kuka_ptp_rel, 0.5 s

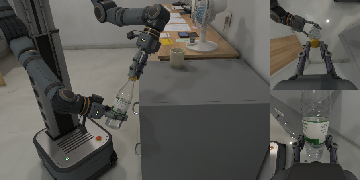R joints 27 -4 33 63 -57 -116, 563 -1 28, 27 79 -55, 96 -22 15, 53. L joints 28 0 72 36 -97 -165, 561 87 174, 0 -58 -82, -18 80 -57, 30. Torso joints 778. Camera 1086 -399 536, -63 58 -52, 69 72 -4

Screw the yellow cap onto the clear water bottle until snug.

R: PTP_REL {A1 0.67, A2 0.04, A3 -1.05, A4 0.25, A5 -0.12, A6 -0.46}
R: GRIP(95.5)
L: GRIP(0.0)
